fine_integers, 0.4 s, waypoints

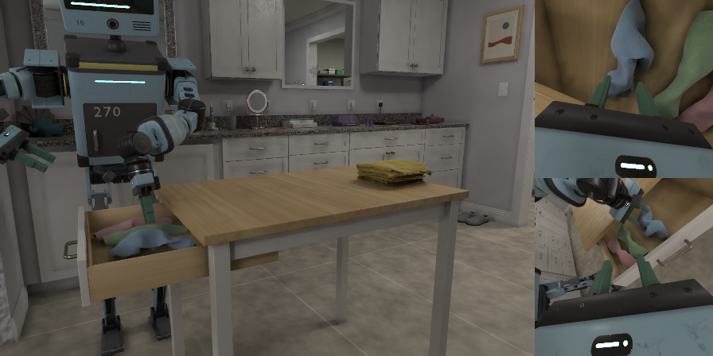R 510 -239 890, 10 83 -55, 88 -33 -34, 43. L 625 -2 727, 28 9 -96, -96 0 -28, 44. Base. Camera 1630 -150 1017, -87 45 -18, 46 89 -1
50988,-23925,89008,-19530,-11169,-7148,4283,62483,-212,72729,-20397,20201,-2072,4439,0,0,0

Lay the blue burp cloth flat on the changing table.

50986,-23899,89016,-19528,-11168,-7147,4229,63102,-2,70247,-20438,20294,-2346,4253,-1,17,0
